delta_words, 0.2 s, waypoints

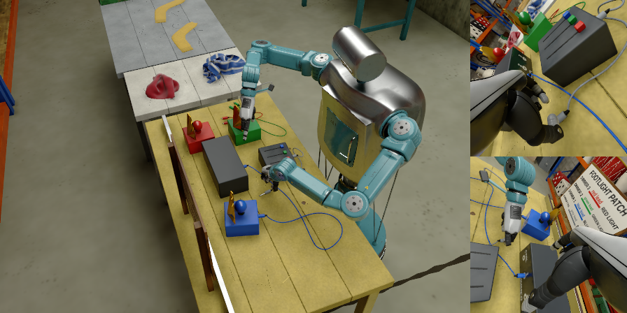R -6 1127 1271, 1 100 0, -31 0 -95, 72, tips 15 -12 123, 15 105 124, 6 44 74. L 70 1316 1117, -7 100 -4, 50 0 -86, 14, tips 17 -27 107, 17 -68 108, 6 -44 74. Base. Camera 2159, -4 71 70, 100 6 0

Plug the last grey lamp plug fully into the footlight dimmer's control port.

R right 0 open 1t500500500i500500500m500500500 L left 2 down 20 near 2 cw 1 close 1t500500500i500500500m500500500 B500500500
